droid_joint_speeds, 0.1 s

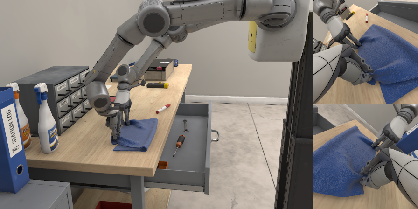R joints 78 15 -127 46 4 36 78, 672 52 177, 0 0 -100, -2 100 0, 0, tips 17 40 135, 28 56 136, 5 55 136, -11 47 60. L joints 86 30 -143 52 -157 -48 -118, 666 219 185, 0 0 -100, -2 100 0, 0, tips 17 -39 135, 29 -52 135, 6 -54 136, -12 -46 60. Torso joints 923. Camera 282 1288 688, 18 -93 -32, -98 -18 -3

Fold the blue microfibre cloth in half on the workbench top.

[-0.07, -0.07, -0.03, -0.20, 0.04, 0.11, -0.04, 1.00, 0.000, 0.000, 0.000, 0.000, 0.000, 0.000, 0.000, 0.000, 0.000, 0.000, 0.000, 0.000, -0.10, -0.07, 0.02, -0.22, -0.04, -0.09, 0.05, 1.00, 0.000, 0.000, 0.000, 0.000, 0.000, 0.000, 0.000, 0.000, 0.000, 0.000, 0.000, 0.000, -0.001]
